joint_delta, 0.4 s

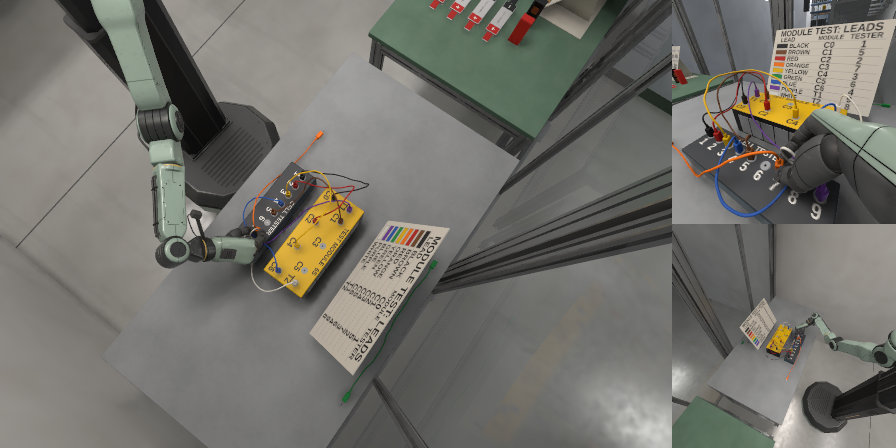R joints 42 36 55 50 -96 -42, 608 -225 93, -17 58 -80, 96 28 0, 0, tips 17 45 149, 21 71 151, 9 55 75, -14 53 67. Torso joints 741. Base. Camera 947 -266 1289, -14 17 -98, 77 64 0

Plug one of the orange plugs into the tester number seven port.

R500505481501509493500t506537483i507463482m500499499r500500500 B500500500
